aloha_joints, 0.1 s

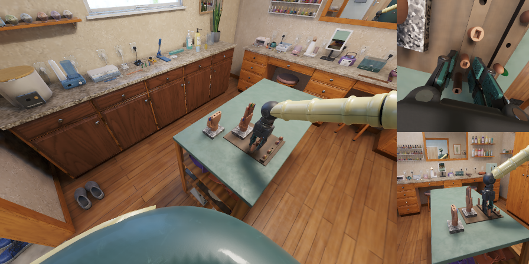R joints 109 6 53 91 -68 -57 -102, 727 138 53, 0 0 -100, -11 -99 0, 34. Torso joints 655. Base. Camera 113 52 685, 54 45 -72, 64 -77 0
[1.905, 0.099, 0.933, 1.585, -1.179, -0.998, -1.772, 0.31, 0.655, 0.000, 0.000, 0.000]

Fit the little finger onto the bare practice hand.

[1.904, 0.097, 0.930, 1.585, -1.181, -0.995, -1.771, 0.31, 0.655, 0.000, 0.000, 0.000]
